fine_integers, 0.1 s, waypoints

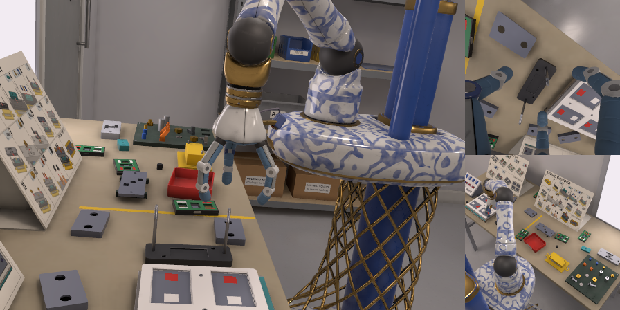R 414 450 117, 0 0 -100, 4 100 0, 94, tips 0 -55 146, 48 27 147, -47 27 147. Base. Camera 612 1258 426, -22 -93 -29, -97 19 12
41410,45028,11721,611,31387,-2,9356,0,-5480,14633,4755,2739,14662,-4737,2730,14680,0,0,0

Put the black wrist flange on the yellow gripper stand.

41371,44992,11672,611,31385,-2,9390,0,-5492,14631,4750,2799,14656,-4720,2798,14653,3603,-267,5
